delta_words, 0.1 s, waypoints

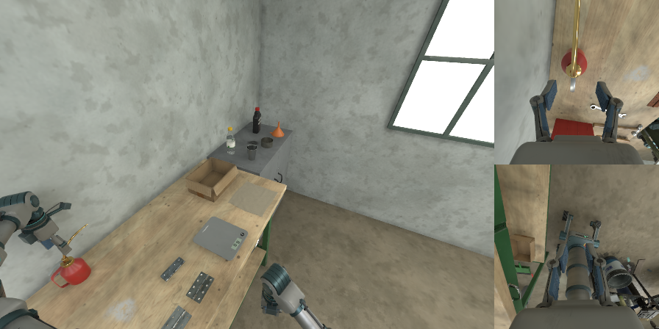R 87 840 289, 2 100 -1, 98 -2 -20, 32. L -671 666 418, -1 100 -1, 96 0 -27, 68. Base. Head 30 35. Camera 1759, 0 58 81, 100 0 0

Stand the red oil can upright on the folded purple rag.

R right 1 tipaway 0 L left 6 down 13 ccw 1 close 1 B501500500
